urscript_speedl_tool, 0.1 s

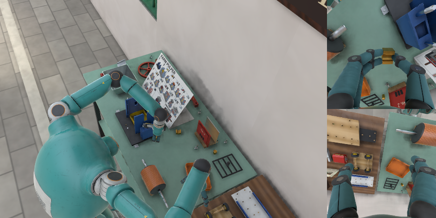R 194 1299 577, 0 100 0, -63 0 78, 126, tips 0 -75 146, 12 74 147, -12 74 147. L 14 1446 965, -7 100 5, 14 -4 99, 18, tips 0 31 148, 12 -3 143, -12 -4 143. Base. Camera 1581, 3 77 63, 100 -4 0

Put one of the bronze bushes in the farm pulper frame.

speedl(in_tool([0.000, 0.000, 0.000, 0.00, 0.00, 0.00]), a=5) # right
rq_move(0) # right
set_thumb([0.000, 0.000, 0.000]) # right
set_index([0.000, 0.000, 0.000]) # right
set_middle([0.000, 0.000, 0.000]) # right
speedl(in_tool([0.069, 0.136, -0.007, -0.06, 0.07, -1.11]), a=5) # left
rq_move(249) # left
set_thumb([0.000, 0.000, 0.000]) # left
set_index([0.000, 0.000, 0.000]) # left
set_middle([0.000, 0.000, 0.000]) # left
set_base([0.000, 0.000, 0.00])
